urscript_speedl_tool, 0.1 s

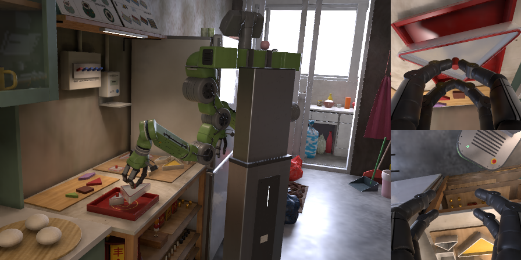R 154 507 1860, 0 100 0, -44 0 -90, 60, tips 18 -38 147, 18 37 147, -18 37 147, -18 -38 147. L -240 508 1343, -29 94 19, -55 0 -83, 5, tips 18 9 145, 18 -12 146, -18 -5 145, -18 4 145. Base. Camera 616, 1 20 98, 100 -5 0

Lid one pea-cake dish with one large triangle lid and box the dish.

speedl(in_tool([0.004, -0.003, 0.000, 0.00, 0.00, 0.00]), a=5) # right
rq_move(133) # right
set_thumb([0.000, 0.000, 0.000]) # right
set_index([0.000, 0.000, 0.000]) # right
set_middle([0.000, 0.000, 0.000]) # right
set_ring([0.000, 0.000, 0.000]) # right
speedl(in_tool([0.048, -0.012, -0.019, 0.00, 0.00, 0.00]), a=5) # left
rq_move(255) # left
set_thumb([0.000, 0.000, 0.000]) # left
set_index([0.000, 0.000, 0.000]) # left
set_middle([0.000, 0.000, 0.000]) # left
set_ring([0.000, 0.000, 0.000]) # left
set_base([0.000, 0.000, 0.00])
